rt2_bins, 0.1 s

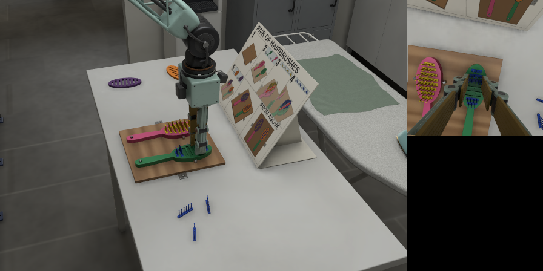R 920 1 931, -1 0 -100, 1 -100 0, 33. Base. Camera 577 -1039 1779, 26 76 -60, 95 -32 1

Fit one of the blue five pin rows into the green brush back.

0 128 128 128 128 128 128 183 128 128 128
